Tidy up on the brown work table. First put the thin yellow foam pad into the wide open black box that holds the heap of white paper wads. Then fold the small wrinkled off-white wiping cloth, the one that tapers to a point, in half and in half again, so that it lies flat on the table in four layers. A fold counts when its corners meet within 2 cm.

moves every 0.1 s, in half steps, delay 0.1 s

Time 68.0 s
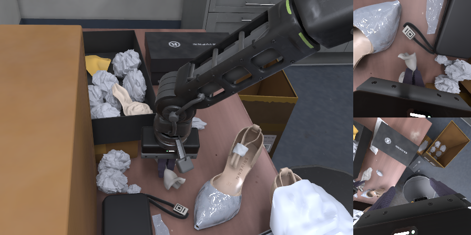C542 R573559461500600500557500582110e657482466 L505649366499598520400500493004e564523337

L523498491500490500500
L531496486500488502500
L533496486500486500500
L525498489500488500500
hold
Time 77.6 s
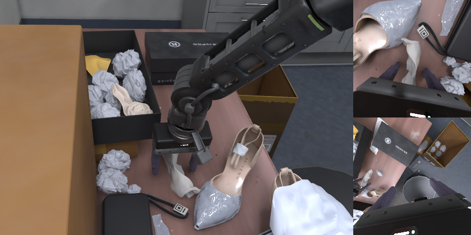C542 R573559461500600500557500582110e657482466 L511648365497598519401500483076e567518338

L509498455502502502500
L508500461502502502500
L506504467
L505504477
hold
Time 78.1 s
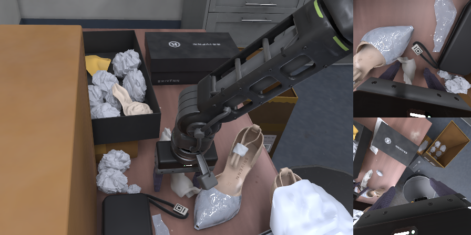C542 R573559461500600500557500582110e657482466 L512649357496598520401500484076e569518332

L502498498
L502498500
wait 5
L502498502500500500460
L502498502500500500460
L502498500500500500460
L502498500500500500460
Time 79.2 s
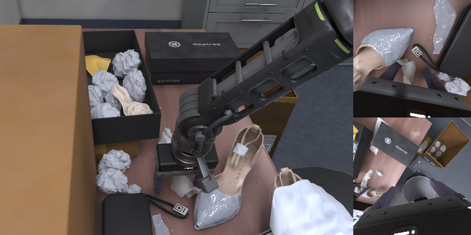C542 R573559461500600500557500582110e657482466 L512649356497598520401500484068e569518332

L502498500500500500460
L502498500500500500460
L502498500500500500460
L500496500500500500464
hold
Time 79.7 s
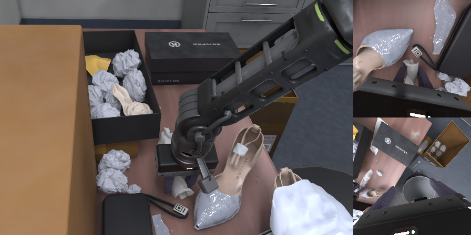C542 R573559461500600500557500582110e657482466 L512649356497598520401500484024e569519332

L502498502
hold
hold
hold
hold
L502498502500504500500
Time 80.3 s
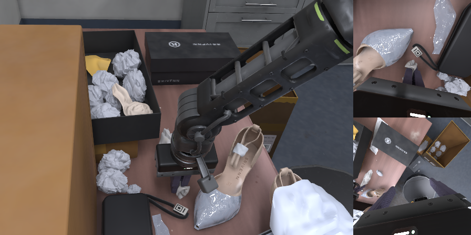C542 R573559461500600500557500582110e657482466 L512649356497598520401500484004e569519332

L503498506500510500500
L503496508500512500500
L503496508500512502500
L502498504500508502500
L502498502500504500500
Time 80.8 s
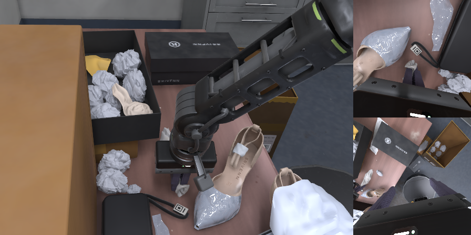C542 R573559461500600500557500582110e657482466 L512649358498598521400500493004e569519332

hold
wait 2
L502498500500500500531
hold
hold
L502496500
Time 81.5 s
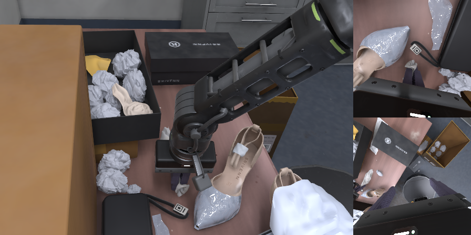C542 R573559461500600500557500582110e657482466 L512649358499598521400500494012e569519332

hold
hold
hold
hold
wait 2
L502486500e505496493
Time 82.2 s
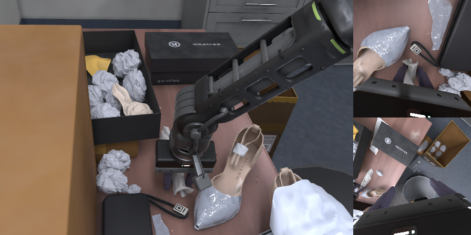C542 R573559461500600500557500582110e657482466 L512648358499598521400500494035e569519332

L502464498
L493456495500500504500
L479468494499498508500
L469488495499498510500
L464504498499498508500
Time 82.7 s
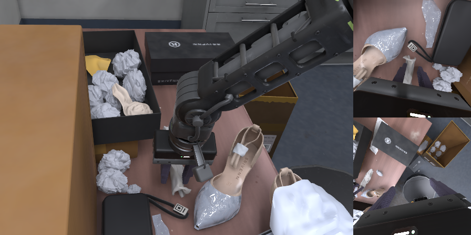C542 R573559461500600500557500582110e657482466 L507642357493598520400494493035e571515332

L466516500
L474522501500500502500
L482522502
L488520503
L494506503
